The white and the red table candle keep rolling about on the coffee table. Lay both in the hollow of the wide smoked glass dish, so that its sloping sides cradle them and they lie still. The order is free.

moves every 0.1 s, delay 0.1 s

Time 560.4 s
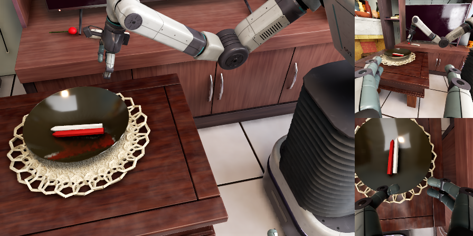C546 R446655453466594498481495598059t500461639i512537639m488537639e545650474 L527641307459508591591501541126t500575645i512426647m488426647e635656298

Ri500504502m500505502
hold
Rm500501501
Rt500499500
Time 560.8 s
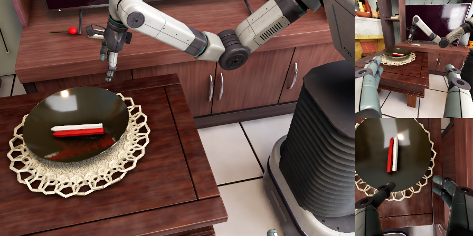C546 R447655454466594498480495598078t500453645i512547646m488548646e545651474 L527641307459508591591501541126t500575645i512426647m488426647e635656298

hold
hold
hold
hold
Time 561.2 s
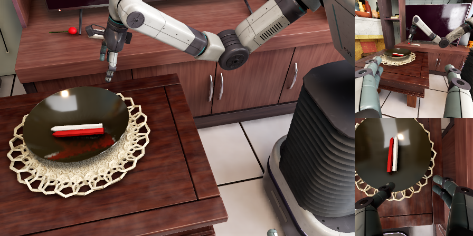C546 R447655453467594498480495598079t500452645i512547646m488547647e545651474 L527641307459508591591501541126t500575645i512426647m488426647e635656298

hold
hold
hold
hold
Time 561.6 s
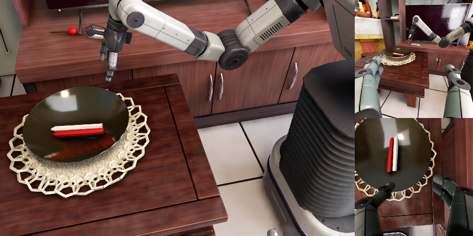C546 R447655453467594498480495598079t500451645i512547646m488547647e545651474 L527641307459508591591501541126t500575645i512426647m488426647e635656298

done
